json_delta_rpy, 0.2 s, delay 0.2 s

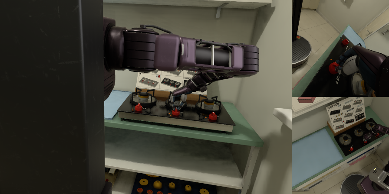R 433 -282 90, 1 7 -100, 2 100 7, 6, tips 12 29 104, 20 48 106, 5 48 105, -9 36 47, -18 35 42. Base. Camera -394 -245 417, 94 13 -33, 15 -99 6

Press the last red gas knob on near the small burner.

{"arm": {"position": {"x": 0.2, "y": 0.0, "z": 7.4}, "grip": 0.20, "thumb": {"thumb_x": 0.0, "thumb_y": -2.9, "thumb_z": 0.0}, "index": {"index_x": 0.0, "index_y": 3.7, "index_z": 0.0}, "middle": {"middle_x": 0.0, "middle_y": 3.2, "middle_z": -0.1}, "ring": {"ring_x": 0.2, "ring_y": -0.8, "ring_z": 2.6}, "little": {"little_x": -0.3, "little_y": -1.0, "little_z": 2.0}}}
